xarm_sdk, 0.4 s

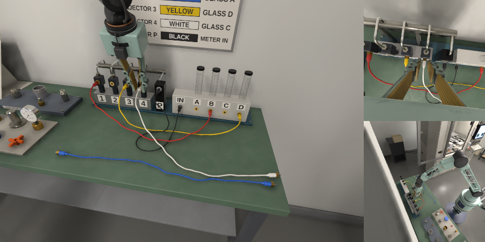R 814 -411 146, 31 -1 -95, -2 -100 0, 26. Base. Camera 160 -681 508, 78 11 -61, 16 -99 3
arm.set_servo_cartesian([813.6, -411.5, 146.3, 179.9, -17.9, -1.0])
arm.set_gripper_position(124)
base.move(0.0, 0.0, 0.0)

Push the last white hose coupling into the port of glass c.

arm.set_servo_cartesian([783.2, -459.5, 182.7, 180.5, -18.3, -10.7])
base.move(0.2, 0.0, 0.0)
